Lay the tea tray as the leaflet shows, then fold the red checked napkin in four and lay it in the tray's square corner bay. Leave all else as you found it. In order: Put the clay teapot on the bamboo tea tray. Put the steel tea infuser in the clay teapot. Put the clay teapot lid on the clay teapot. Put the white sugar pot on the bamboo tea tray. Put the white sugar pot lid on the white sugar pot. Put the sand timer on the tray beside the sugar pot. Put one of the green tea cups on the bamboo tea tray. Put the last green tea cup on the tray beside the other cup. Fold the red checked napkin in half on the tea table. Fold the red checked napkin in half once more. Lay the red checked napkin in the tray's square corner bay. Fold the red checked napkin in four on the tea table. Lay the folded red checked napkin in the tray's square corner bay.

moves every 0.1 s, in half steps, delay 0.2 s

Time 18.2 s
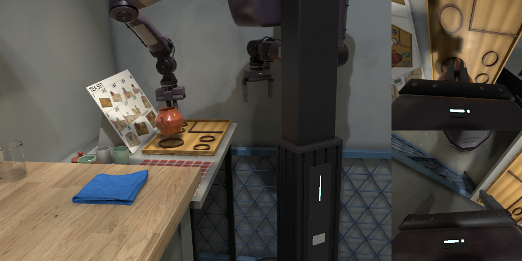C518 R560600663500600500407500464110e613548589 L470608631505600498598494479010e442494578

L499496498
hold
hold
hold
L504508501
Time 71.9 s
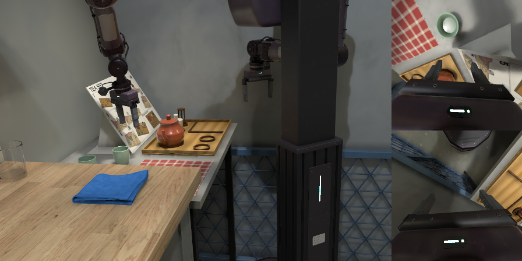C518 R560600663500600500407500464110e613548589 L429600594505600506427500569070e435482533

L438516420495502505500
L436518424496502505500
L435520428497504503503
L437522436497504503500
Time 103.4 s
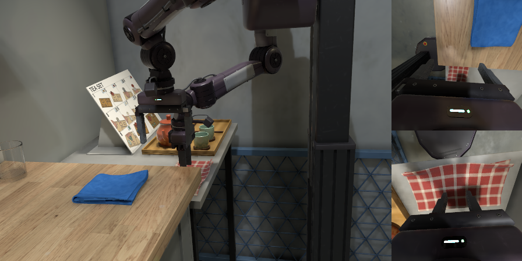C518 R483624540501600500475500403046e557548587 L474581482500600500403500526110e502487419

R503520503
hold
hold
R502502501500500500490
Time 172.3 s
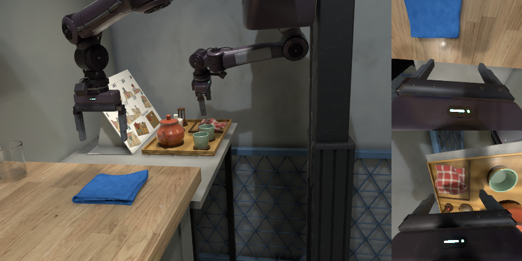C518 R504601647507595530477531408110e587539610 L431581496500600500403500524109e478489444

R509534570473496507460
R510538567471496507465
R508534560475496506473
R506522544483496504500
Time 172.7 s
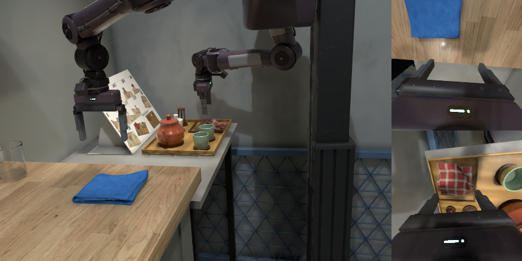C518 R505606658503599515478516404083e572546593 L432581496500600500403500524109e478489444

R507512527490498502500
R505504513496500501500
hold
hold
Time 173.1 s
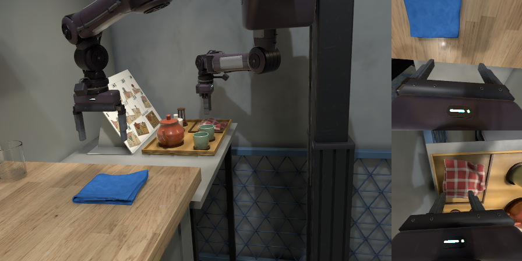C518 R506612668500600500481500402056e556548593 L431581497500600500403500524109e478489444

hold
R500502482500498500493
R498506459500496500475
R496510433502494500500
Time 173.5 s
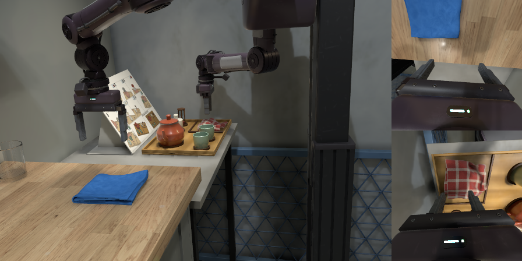C518 R506612668500600500481500402056e556548593 L431581496500600500403500524109e478489444

R494516415502492500471
R495526429
R496536460
R498538482498498500500
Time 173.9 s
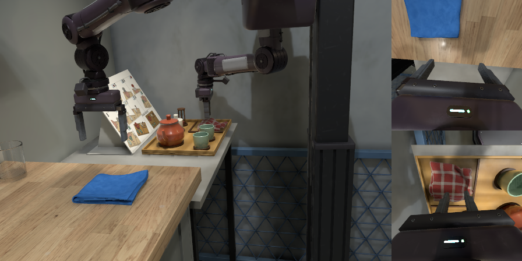C518 R505615655500600500485500401029e563547586 L431581496500600500403500524109e478489444

R499532496
R500526502
R504520501500500500491
R505510503
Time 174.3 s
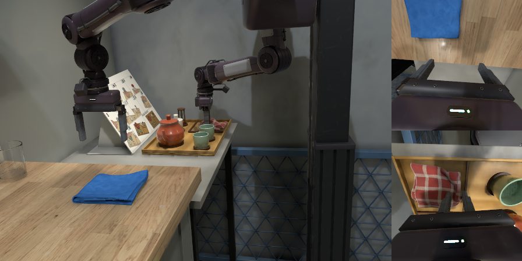C518 R504622649500600500486500401027e563547584 L431581496500600500403500524109e478489444

R504502507500500502490
R502502510
R502504508500500500492
R502504510500500500492
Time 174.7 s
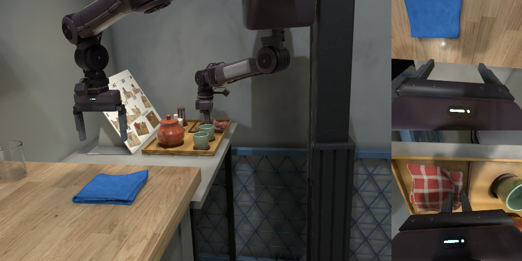C518 R504625650500600500487500401017e563547585 L431581496500600500403500524109e478489444

R502502510500500500495
hold
hold
hold
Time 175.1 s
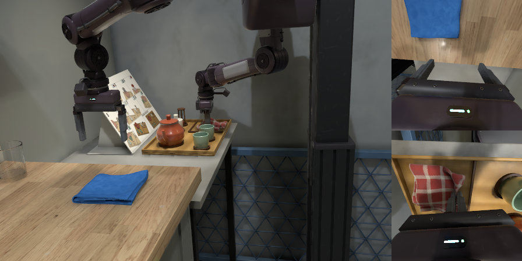C518 R504626652500600500487500401003e561547586 L431581496500600500403500524109e478489444

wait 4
Re506500509
R502494500502500500500
R502478500508500498500
R501462498512502497500
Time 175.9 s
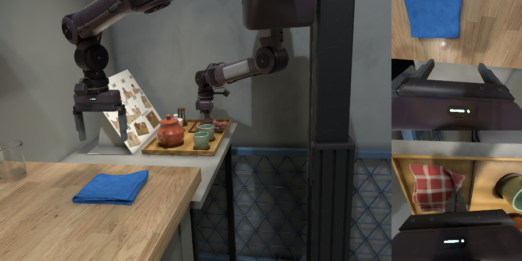C518 R504626652500600500487500401003e562547587 L431581496500600500403500524109e478489444

R502452493514502497500
R502444489517502496500
R501436487523504494500
R500434482524506496500
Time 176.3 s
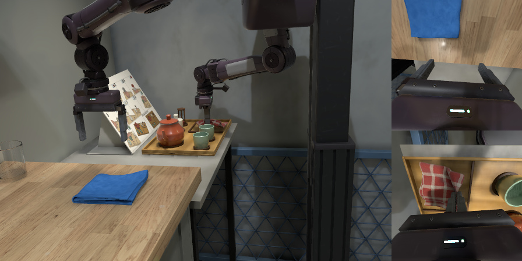C518 R504619652502600508486508401003e570546588 L431581496500600500403500524109e478489444

R499436478522508497500
R498440474520508497500
R497444470518506498500
R497454472514506499500
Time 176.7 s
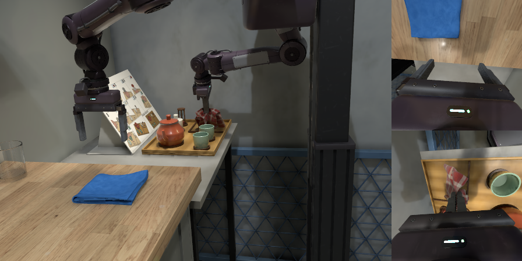C518 R504604648506596526482526405003e585541603 L432581496500600500403500524109e478489444

R499466480508506498500
R499478488504504499500
R499490494
hold
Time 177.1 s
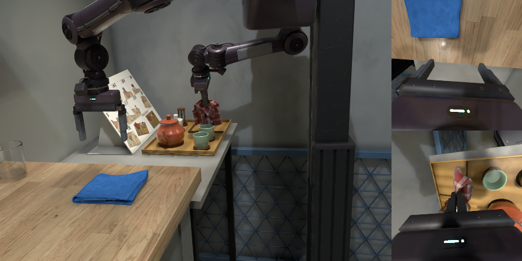C518 R503595642509593536478537410003e588535622 L431581496500600500403500524109e478489444

hold
hold
hold
hold
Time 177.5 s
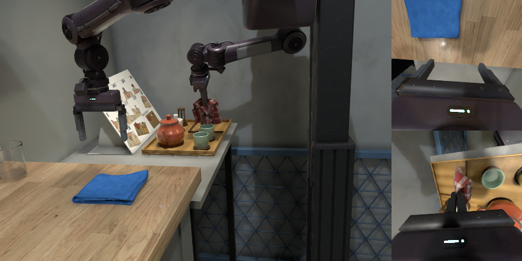C518 R503593641509593536478537410003e587534623 L431581496500600500403500524109e478489444

hold
hold
hold
hold
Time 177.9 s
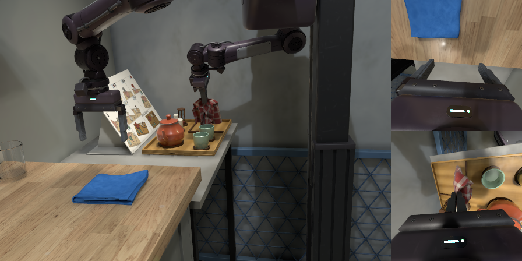C518 R503593641509593536478537410003e587534623 L431581496500600500403500524109e478489444

hold
hold
hold
hold
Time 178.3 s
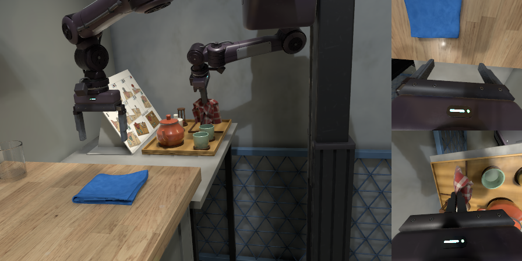C518 R503593641509593536478537410003e587534623 L431581496500600500403500524109e478489444

hold
hold
hold
hold
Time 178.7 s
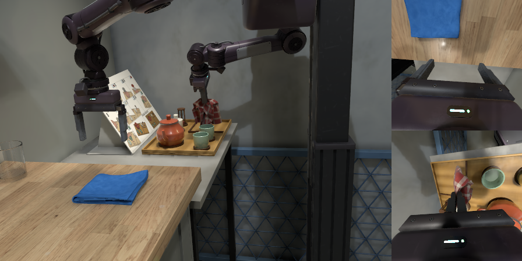C518 R503593641509593536478537410003e587534623 L431581496500600500403500524109e478489444

hold
hold
hold
hold
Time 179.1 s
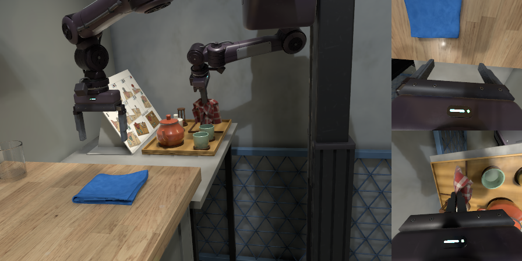C518 R503593641509593536478537410003e587534623 L431581496500600500403500524109e478489444

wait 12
R502492500502494501500
R502484501503486503500
R501472504503476505500
R501464504503470505500
R501460504506466507500
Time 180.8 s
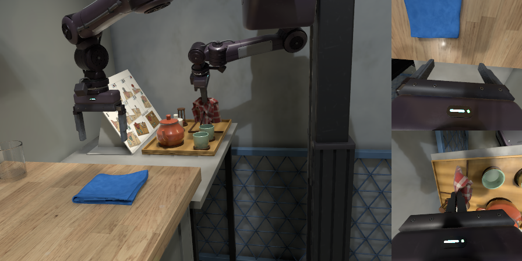C518 R503592641506592538482538409003e589533624 L431581496500600500403500524109e478489444

R501460504506464509500
R499460502506464509500
R500460500506464507500
R499462496506464507500
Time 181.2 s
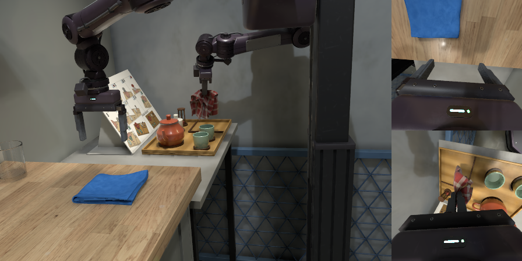C518 R503584642491591540503541409003e597529622 L431581496500600500403500524109e478489444

R497466488506464507500
R493472471505464505500
R489480455504464501500
R483488440504464499500
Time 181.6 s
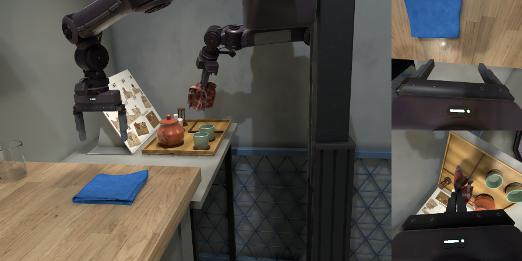C518 R502575641475589539526545415003e605527610 L431581496500600500403500524109e478489444

R482494426503462497500
R483498420503462497500
R482498418503464497500
R482496416503464495500
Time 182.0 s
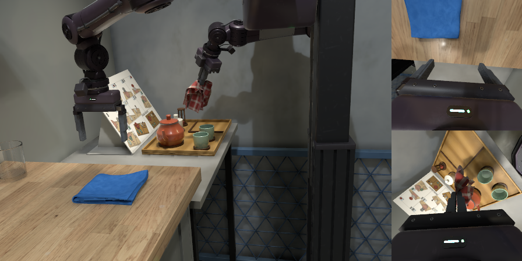C518 R498572628465588534549548427003e607521622 L432581496500600500403500524109e478489444

R482496416503462495500
R482496416501464498500
R481498414501464498500
R479500413503466497500
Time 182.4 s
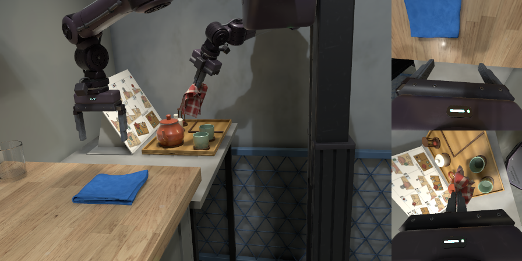C518 R494572611460588526569548445003e591514646 L431581497500600500403500524109e478489444

R474504410501470498500
R464508404500478498500
R460512396500486500500
R454514396500490500500
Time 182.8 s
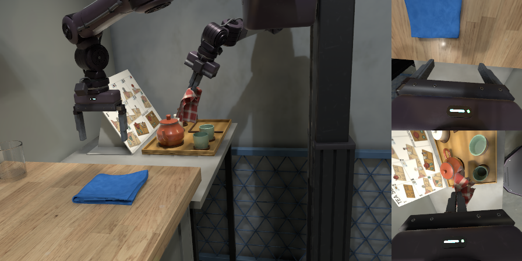C518 R489572593456588518581547466003e574519650 L431581496500600500403500524109e478489444

R453518398500492500500
R457518397500492500500
R456516404500490500500
R460522411500492498500
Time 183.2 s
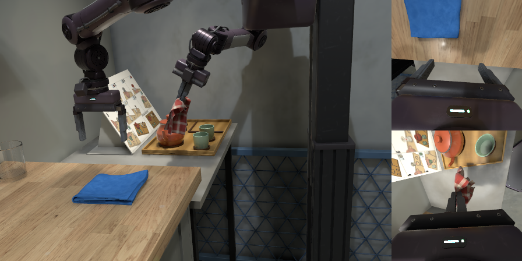C518 R479576570455588515584547473003e552532639 L431581496500600500403500524109e478489444

R465530424500492498500
R473546449497494497500
R479560474496498493500
R480566493496500491500
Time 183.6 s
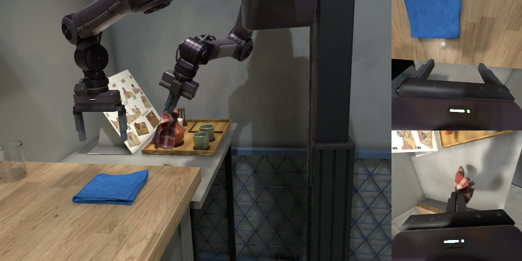C518 R469581550456589513586546478003e537538623 L431581496500600500403500524109e478488444

R476564502498500490500
R467556508498500492500
R458546512496500493500
R456542515496500493500
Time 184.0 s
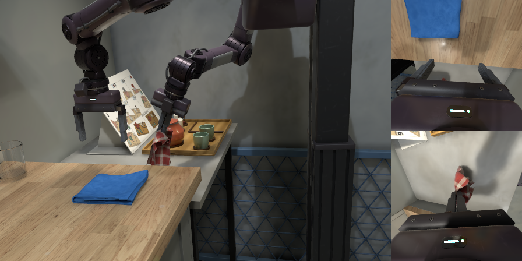C518 R464596547462592511589540478003e536541615 L431581496500600500403500524109e478488444

R456542515498500492500
R458540512498500492500
R460540512498500492500
R462538513498500492500
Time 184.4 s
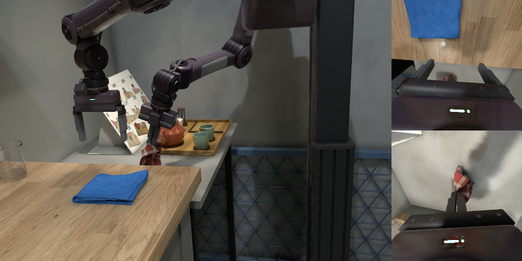C518 R454606549468594509591534477003e534543608 L431581496500600500403500524109e478489444

R464538513496500493500
R465538510496500493500
R467538510498500490500
R467536510498500490500
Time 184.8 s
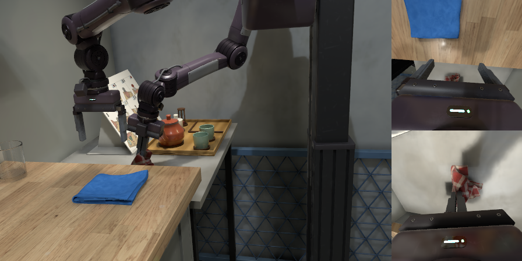C518 R444616552474596507593527477003e529542601 L431581496500600500403500524109e478488444

R469536509496500493500
R475528508497498495500
R485518506499498496500
R495508505500500498500
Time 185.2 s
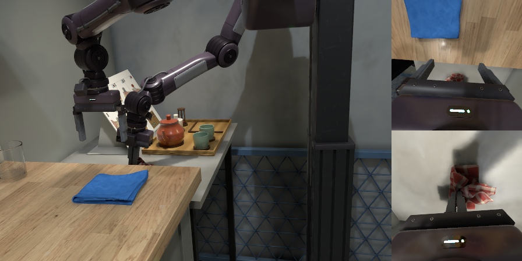C518 R437625553481598505595520476003e520538593 L431581496500600500403500524109e478488444

hold
hold
hold
hold
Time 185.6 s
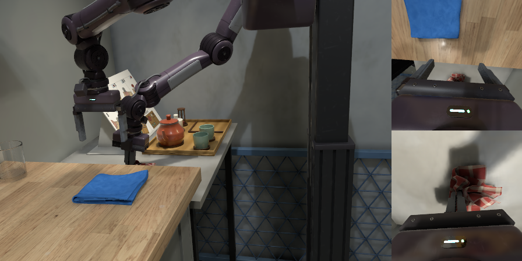C518 R434627554483598505596518476003e516535591 L431581496500600500403500524109e478488444

hold
R500498502
hold
hold
hold
